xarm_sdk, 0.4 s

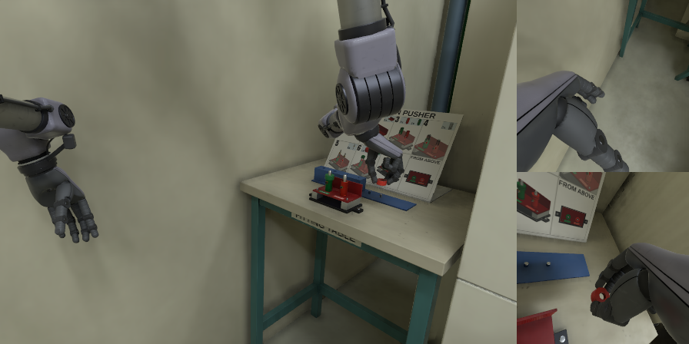R 372 -499 963, 0 0 -100, -5 -100 0, 20, tips 15 30 124, 22 63 125, 5 65 125, -12 43 56, -28 40 51. L 129 230 934, -52 -32 -79, -84 1 54, 96, tips 15 12 123, 26 -105 124, 5 -106 125, -16 -106 122, -40 -102 103. Base. Camera -475 -109 1253, 95 -5 -30, -4 -100 1
right.set_servo_cartesian([372.4, -499.1, 962.8, 179.9, 0.0, -2.7])
right.set_gripper_position(173)
right.move_thumb(15.1, 29.8, 123.9)
right.move_index(21.9, 63.5, 124.7)
right.move_middle(5.0, 65.3, 124.9)
right.move_ring(-11.8, 43.1, 55.9)
right.move_little(-27.7, 40.2, 50.9)
left.set_servo_cartesian([128.6, 229.8, 934.0, 145.6, -16.1, -80.2])
left.set_gripper_position(850)
left.move_thumb(15.0, 12.0, 123.1)
left.move_index(25.9, -105.4, 124.4)
left.move_middle(5.0, -106.2, 125.3)
left.move_ring(-16.1, -106.3, 121.7)
left.move_little(-39.7, -102.0, 103.2)
base.move(0.0, 0.0, 0.0)

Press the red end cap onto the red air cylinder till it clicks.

right.set_servo_cartesian([415.0, -421.9, 994.9, 180.1, 0.2, -9.3])
right.set_gripper_position(43)
right.move_thumb(16.9, 46.8, 118.9)
right.move_index(21.9, 56.6, 123.0)
right.move_middle(5.0, 57.3, 121.8)
right.move_ring(-11.7, 43.2, 55.9)
right.move_little(-27.5, 40.2, 50.8)
left.set_servo_cartesian([128.8, 230.0, 934.0, 145.6, -16.1, -80.2])
